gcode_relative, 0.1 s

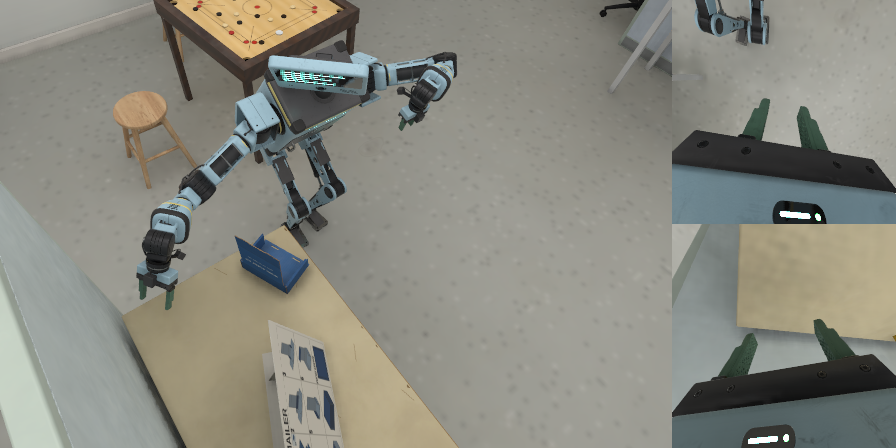R 479 -851 934, 29 -44 -85, 84 55 0, 80. L 346 272 965, -24 0 -97, 0 100 0, 40. Base. Camera 1238 -773 2251, -43 35 -83, 58 81 4

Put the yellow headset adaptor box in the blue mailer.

M100 (base) -11.3 -14.8 1.5
